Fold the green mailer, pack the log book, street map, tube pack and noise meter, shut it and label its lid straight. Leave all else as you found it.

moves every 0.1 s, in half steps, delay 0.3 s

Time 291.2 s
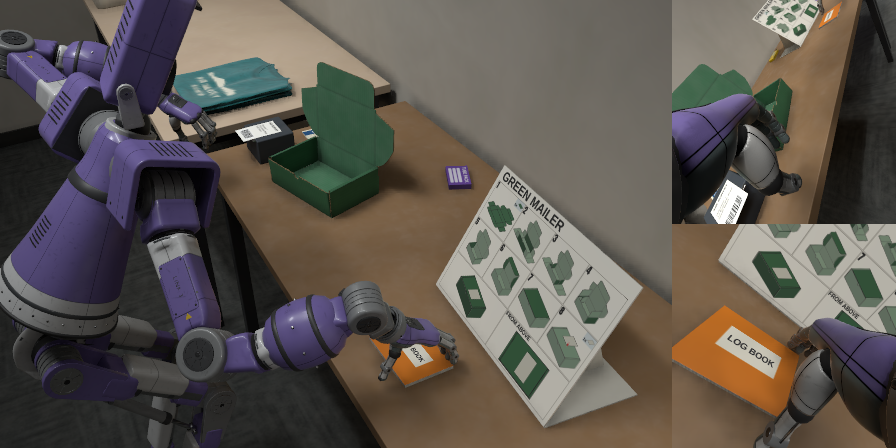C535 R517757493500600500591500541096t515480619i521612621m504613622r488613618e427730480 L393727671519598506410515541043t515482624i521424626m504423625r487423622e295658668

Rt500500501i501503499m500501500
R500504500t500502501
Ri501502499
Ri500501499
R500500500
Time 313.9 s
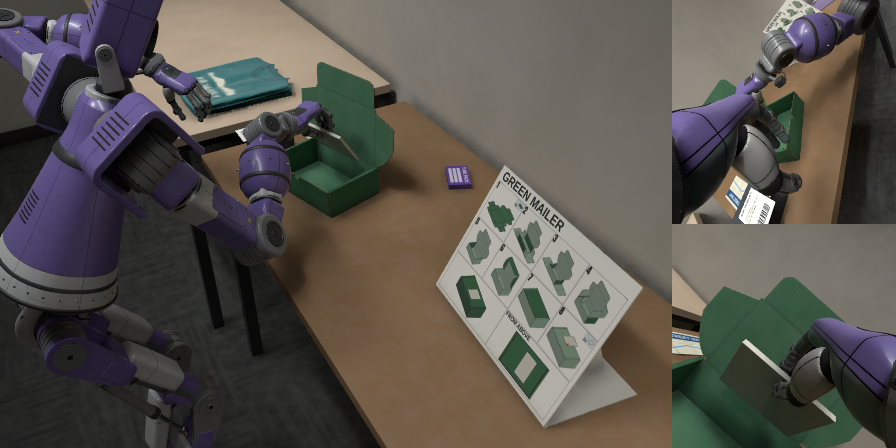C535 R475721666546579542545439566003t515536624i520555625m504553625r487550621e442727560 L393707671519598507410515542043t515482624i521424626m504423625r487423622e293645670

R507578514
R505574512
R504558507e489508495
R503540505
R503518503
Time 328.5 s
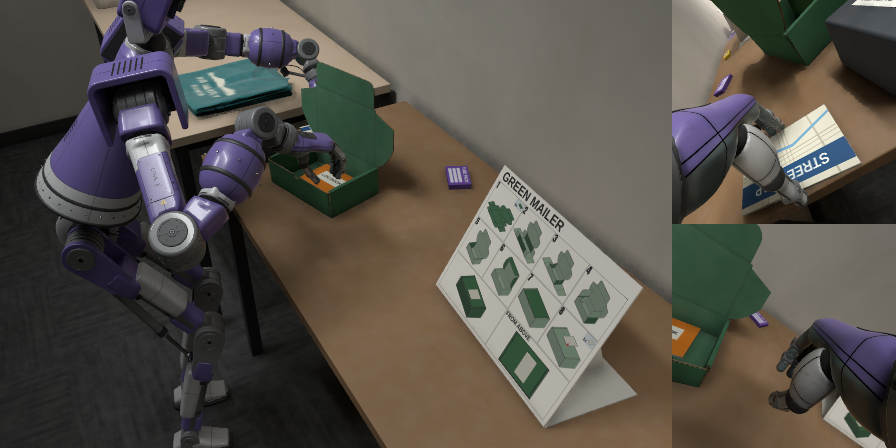C535 R477714601519598508589479540028t515526625i521568625m504568625r488568622e409704530 L475759748508600499458504591086t515500626i521399626m504398625r488398622e395692758

L498502501
hold
Li500501500
hold
hold
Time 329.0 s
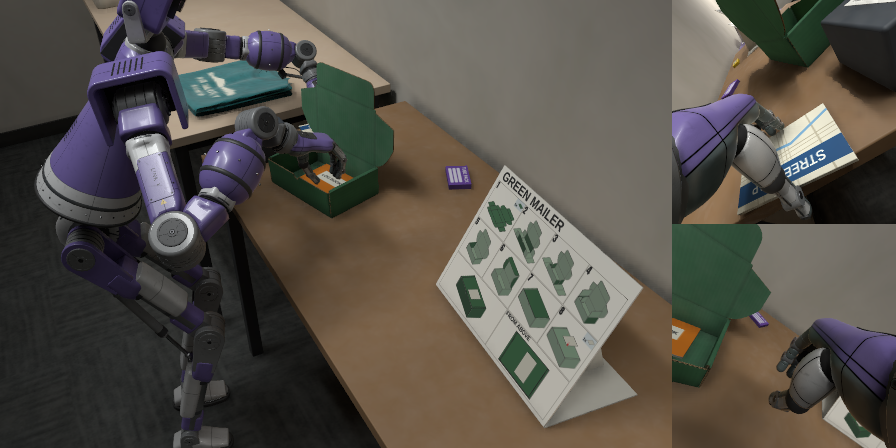C535 R477714601519598508589479540028t515526625i521568625m504568625r488568622e409704530 L474760751512599492459513590096t515509624i521397625m504398625r488398622e395694758

L500502502
Li500501500
Lm499501500
hold
hold
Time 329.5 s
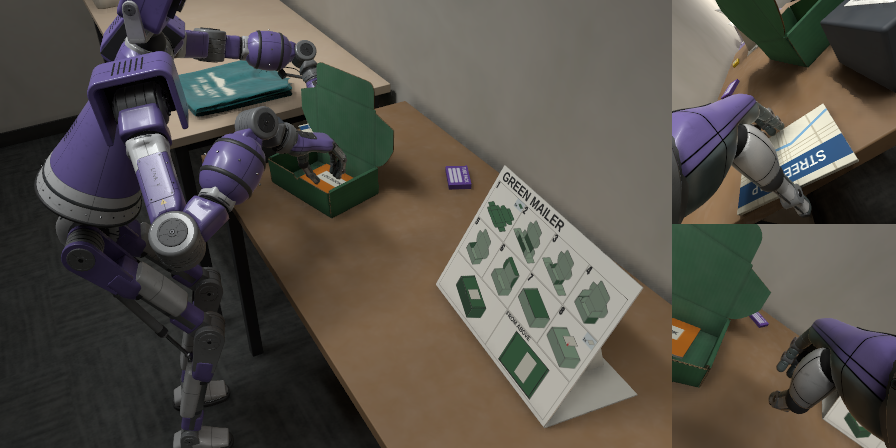C535 R477714601519598508589479540028t515526625i521568625m504568625r488568622e409704530 L473760751512599492459512590095t515508624i521398625m504398625r488398622e395694758

L501500496500502502500
L504500493501504502500i500502501
L506504493i500501501m501500501
L503504497502504500500m501500500
L502502500502502500500i500499500
hold
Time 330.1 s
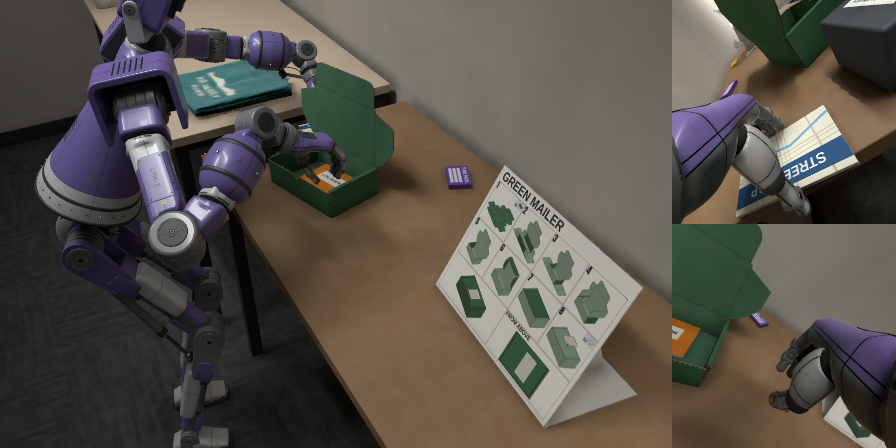C535 R477714601519598508589479540028t515526625i521568625m504568625r488568622e409704530 L474760750511599492460512591094t515508624i521399625m503399625r488398622e396694757

hold
hold
L503500503496504507500t500494500i500503500m500506500r500504500
L505500503494510515500i500509500
L506500501495508513500t500495500i500504500m500506500r500504500
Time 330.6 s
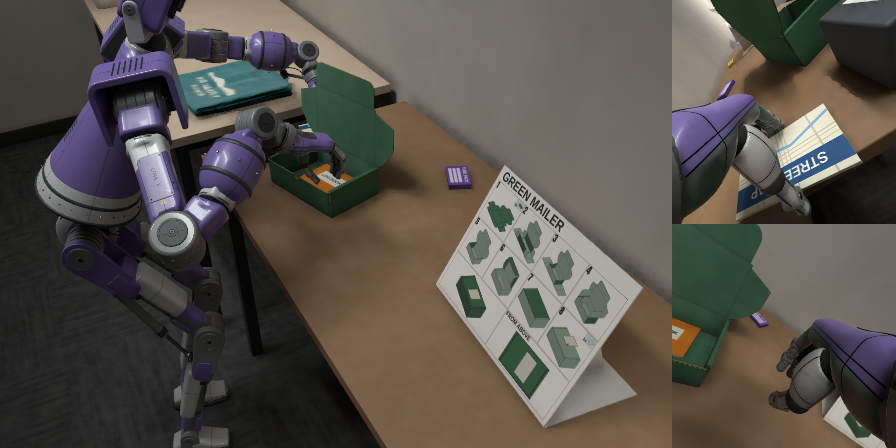C535 R477714601519598508589479540028t515526625i521568625m504568625r488568622e409704530 L474761750510599493461511591095t515508624i521398625m504398625r488398622e397695757

Lt500498500i500498499m500501500r500505500
L500500502501500502500t500492502i500499501m500501501r500505500
Lt500489502i500503501m500503501r500501500
L500502500
Lm500505500r500501500
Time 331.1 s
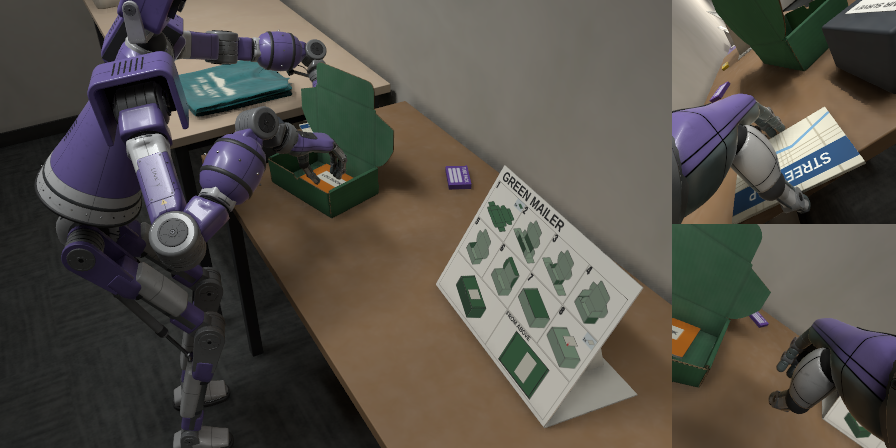C535 R478714601519598508589479540028t515526625i521568625m504568625r488568622e409704530 L475761750503599489464511593088t515505624i521401625m504402625r488403622e404695753

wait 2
L500498500
L500496500
L500490500
L502486499
L503482495e498486508
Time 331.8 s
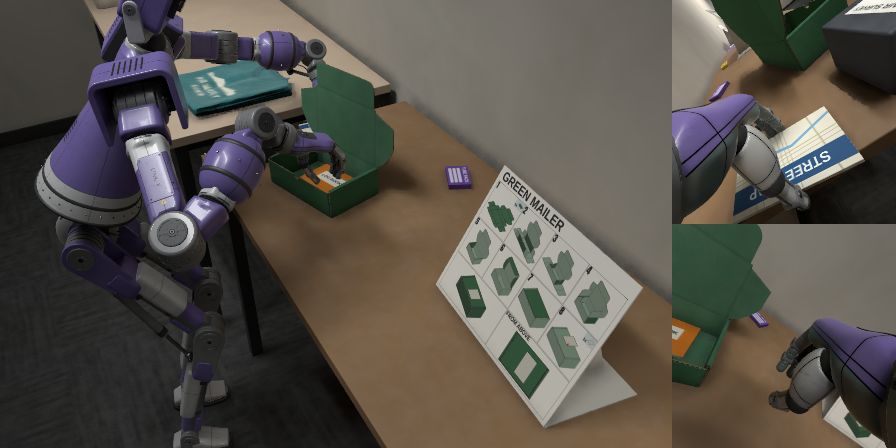C535 R477714601519598508589479540028t515526625i521568625m504568625r488568622e409704530 L475760750502599489464511593086t516503625i521402626m504401625r488403621e404695753

L504478491t500493500i500503500r500501500
L503474488t500497500i500502500m500501500
L501472486t500497500i500503500m500502500
L500480492t500506499i500499499m500501500r500502500
Li500500499
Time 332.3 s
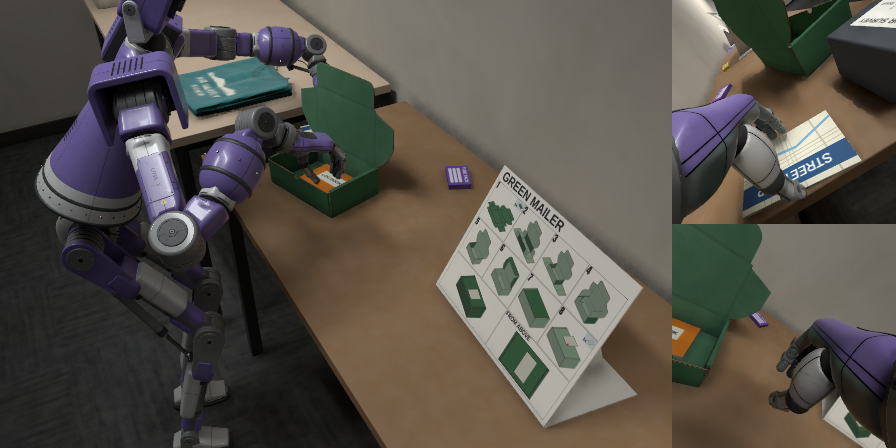C535 R477714601519598508589479540028t515526625i521568625m504568625r488568622e409704530 L475756749502599490464510593073t515494625i521406626m504406625r488404622e403692755

hold
hold
L503502495508498500500
L508502492516496500500t500501500
L511502488520494501500
